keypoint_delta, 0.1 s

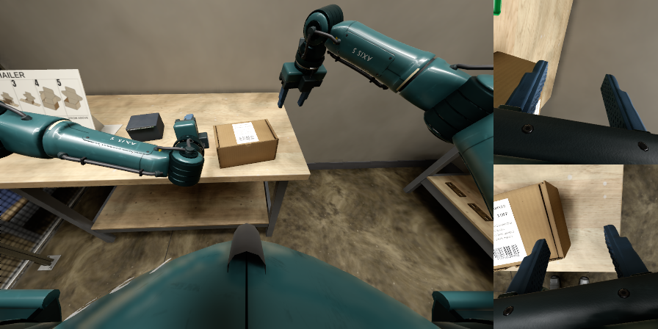R 144 254 514, -9 95 28, 97 3 22, 60. L -163 287 416, -21 22 95, -5 -97 22, 60. Base. Head 0 47. Camera 467, 0 73 68, 100 0 0

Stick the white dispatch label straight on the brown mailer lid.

R501499501501501500501501500 L500500500500500500500500500 B500500500 E500499
